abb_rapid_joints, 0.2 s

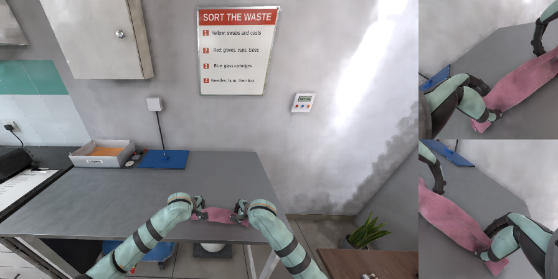R joints 20 18 -26 110 39 -96 75, 466 -108 21, 1 24 -97, 100 -9 -1, 31, tips 13 16 105, 18 59 105, 3 61 106. L joints 30 19 -36 102 42 -88 75, 479 44 19, -2 -24 -97, -100 9 0, 34, tips 13 -15 105, 18 -62 106, 4 -60 106. Torso joints 333. Base. Head 1 27. Camera 108 2 599, 87 2 -50, 2 -100 0
T_ROB_R: MoveAbsJ [20.1,18.0,-25.6,109.7,38.8,-95.7,75.4], vmax, fine, tool0;
T_ROB_R: g_MoveTo 31.4;
T_ROB_R: Set_thumb [13.0,15.7,104.5];
T_ROB_R: Set_index [17.5,58.6,105.4];
T_ROB_R: Set_middle [3.4,60.9,105.5];
T_ROB_L: MoveAbsJ [30.1,19.4,-36.0,101.7,42.2,-88.2,74.6], vmax, fine, tool0;
T_ROB_L: g_MoveTo 34.0;
T_ROB_L: Set_thumb [12.8,-14.5,104.6];
T_ROB_L: Set_index [17.7,-62.1,105.6];
T_ROB_L: Set_middle [3.8,-60.3,105.5];
Set_torso [332.6];
Set_base [0.0,0.0,0.0];
Set_head [1.4,27.1];

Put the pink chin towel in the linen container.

T_ROB_R: MoveAbsJ [20.1,18.0,-25.7,109.6,38.7,-95.6,75.4], vmax, fine, tool0;
T_ROB_R: g_MoveTo 14.2;
T_ROB_R: Set_thumb [13.0,20.7,104.5];
T_ROB_R: Set_index [17.5,53.6,105.4];
T_ROB_R: Set_middle [3.4,54.9,105.5];
T_ROB_L: MoveAbsJ [30.2,19.4,-36.0,101.8,42.3,-88.3,74.6], vmax, fine, tool0;
T_ROB_L: g_MoveTo 25.2;
T_ROB_L: Set_thumb [12.8,-18.5,104.6];
T_ROB_L: Set_index [17.7,-56.1,105.6];
T_ROB_L: Set_middle [3.8,-54.3,105.5];
Set_base [0.0,-0.2,0.0];
Set_head [1.5,27.2];
